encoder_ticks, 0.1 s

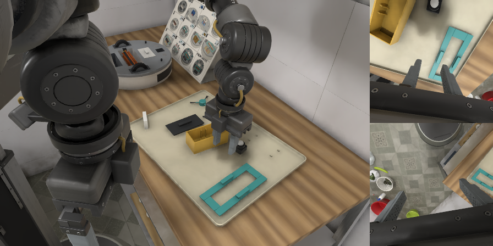R joints 108 25 -97 143 -77 10 -151, 349 -168 335, 0 0 -100, 0 100 0, 110. L joints 79 26 -104 95 -72 -11 33, 496 197 123, 0 0 -100, 81 -58 0, 41. Torso joints 876. Base. Camera 478 -370 668, -12 76 -64, 99 16 0
3272,2332,943,3680,1168,2158,325,110,2946,2347,861,3130,1231,1917,2421,41,876,0,0,2048

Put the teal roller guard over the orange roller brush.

3272,2331,943,3680,1168,2158,326,110,2941,2277,857,3026,1251,1938,2338,41,876,0,0,2048
